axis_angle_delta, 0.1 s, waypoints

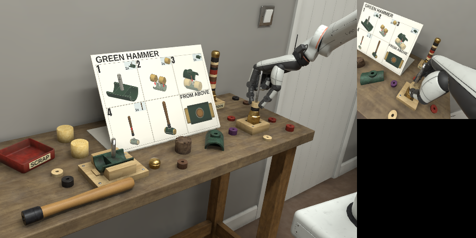R 587 13 106, -6 33 -94, 95 32 5, 9, tips 23 45 176, 23 86 178, 9 64 89, -14 61 79, -31 60 72. Base. Camera -366 848 561, 80 -44 -41, -45 -89 7

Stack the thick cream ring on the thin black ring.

position: -0.1 0.0 -0.2; rotation: -0.79 0.04 -0.61 0.3; gripper: 0.0; thumb: 0.0 0.2 0.0; index: 0.0 -0.3 -0.1; middle: 0.0 -0.1 0.1; ring: 0.0 0.0 0.0; little: 0.1 0.0 0.0
base: 0.0 0.0 0.0
